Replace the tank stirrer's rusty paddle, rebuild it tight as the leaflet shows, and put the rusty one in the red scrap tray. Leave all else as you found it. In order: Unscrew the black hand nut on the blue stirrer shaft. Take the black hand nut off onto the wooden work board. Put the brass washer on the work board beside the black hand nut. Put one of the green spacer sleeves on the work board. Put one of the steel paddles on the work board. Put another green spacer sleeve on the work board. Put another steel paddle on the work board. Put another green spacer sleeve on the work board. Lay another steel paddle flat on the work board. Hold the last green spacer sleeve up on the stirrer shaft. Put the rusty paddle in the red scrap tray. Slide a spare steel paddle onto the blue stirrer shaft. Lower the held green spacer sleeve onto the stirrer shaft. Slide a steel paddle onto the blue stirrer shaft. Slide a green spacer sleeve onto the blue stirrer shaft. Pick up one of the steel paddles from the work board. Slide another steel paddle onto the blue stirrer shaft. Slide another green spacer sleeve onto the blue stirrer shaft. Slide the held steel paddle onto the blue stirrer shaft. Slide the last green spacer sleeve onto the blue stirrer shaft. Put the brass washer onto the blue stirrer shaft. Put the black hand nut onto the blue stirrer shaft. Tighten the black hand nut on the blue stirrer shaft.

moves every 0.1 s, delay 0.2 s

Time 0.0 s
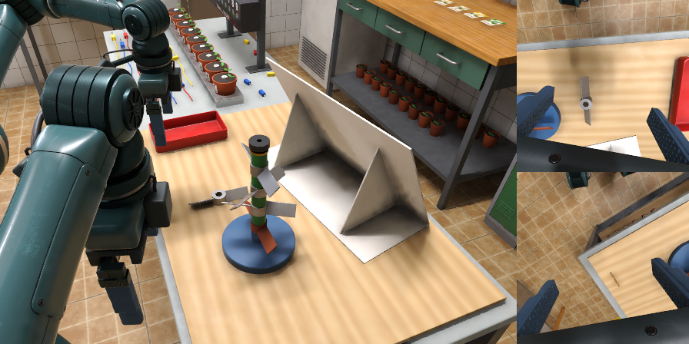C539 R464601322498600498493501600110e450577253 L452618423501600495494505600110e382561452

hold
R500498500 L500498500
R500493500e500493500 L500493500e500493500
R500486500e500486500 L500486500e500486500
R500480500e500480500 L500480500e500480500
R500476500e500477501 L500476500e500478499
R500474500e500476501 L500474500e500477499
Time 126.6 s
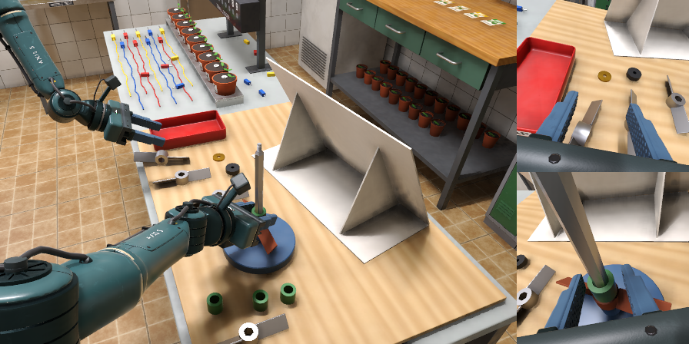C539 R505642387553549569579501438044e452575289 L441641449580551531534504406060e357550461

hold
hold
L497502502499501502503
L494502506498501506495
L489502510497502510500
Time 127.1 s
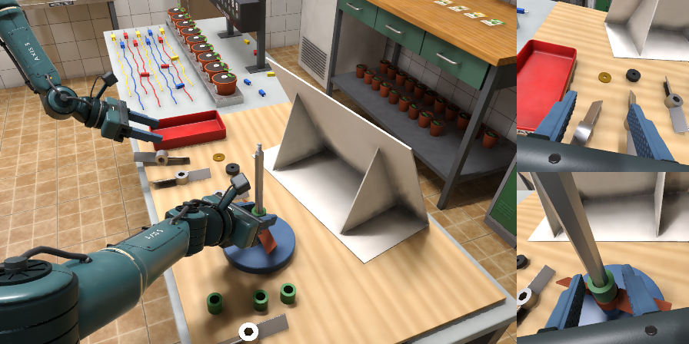C539 R505642387553549569579501438044e452575289 L440641449580552531533504406062e357549461

L486503512496503512492
L484504512494503513500
L484504511493503513497
L484504510493503513500
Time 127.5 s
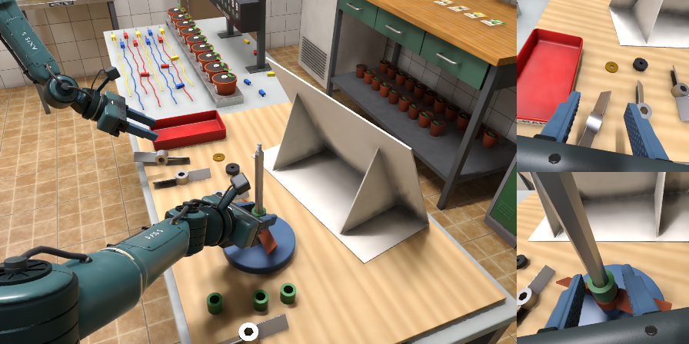C539 R505642387553549569579501438044e452575289 L435642454572565524529503404053e353541458

L484505511492503512496
L485506510491503511500
L486506509490503511496
L488506507490503510500
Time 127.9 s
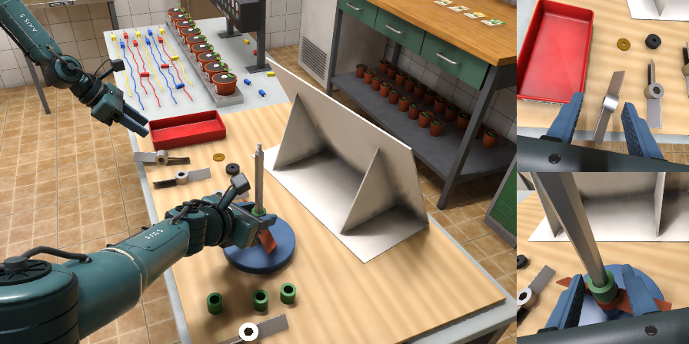C539 R505642387553549569579501438044e452575289 L428644457561578515526498403046e352535456

L489507506489503509497
L491507504488503508500
L491507503487502507496
L493508502486502506500
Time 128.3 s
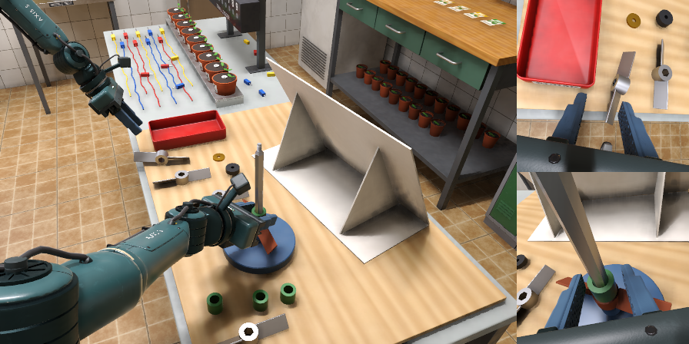C539 R505643387553549569579501438044e452575289 L423646460550587499522487403039e352535456

L495509500486502504496
L497508498486502502500
L498508496486502501496
L500508495486502499500
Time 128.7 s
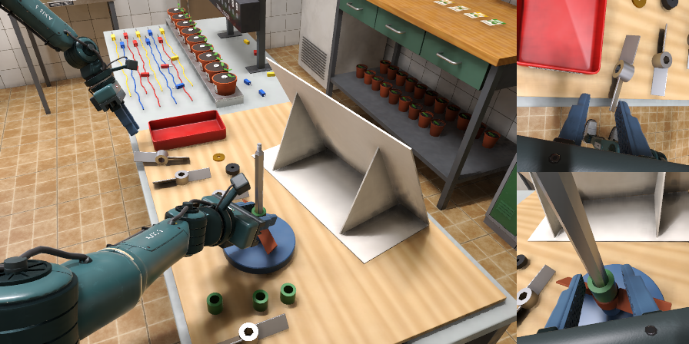C539 R505643387553549569579501438044e452575289 L420649460543588480521469407031e352541458

L501509494485502498496
L503509493486502496500
L505509492487502495500
L505506494490501496500
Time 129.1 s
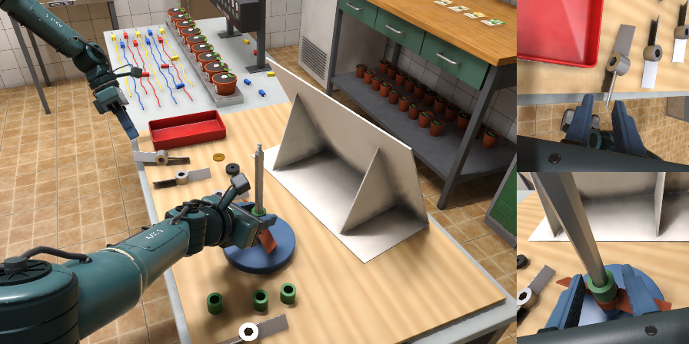C539 R505642387553549569579501438044e452575289 L420652457544581461518450415023e355550460

L504503496494501497500
hold
hold
hold
